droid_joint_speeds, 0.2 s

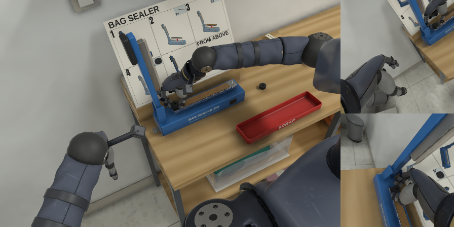R joints 84 12 -85 84 66 -60 30, 578 97 89, 0 0 -100, 70 71 0, 23, tips 16 29 124, 23 67 125, 6 68 125, -10 40 63, -22 39 57. L joints 68 98 -51 136 80 -71 42, 396 358 184, 0 0 -100, -100 0 0, 70, tips 15 -4 125, 24 -89 126, 6 -89 125, -10 -40 66, -22 -39 60. Torso joints 580. Base. Camera -74 310 810, 64 -19 -74, -41 -90 -12

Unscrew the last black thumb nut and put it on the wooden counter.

[0.07, -0.31, -0.12, 0.13, -0.92, -0.90, 2.18, 0.74, 0.000, 0.000, 0.000, 0.000, 0.000, 0.000, 0.000, 0.000, 0.000, 0.000, 0.000, 0.000, 0.000, 0.000, 0.000, 0.00, -0.01, 0.00, -0.01, 0.00, 0.00, 0.00, 0.27, 0.000, 0.000, 0.000, 0.000, 0.000, 0.000, 0.000, 0.000, 0.000, 0.000, 0.000, 0.000, 0.000, 0.000, 0.000, 0.000, 0.000, 0.000, 0.00]
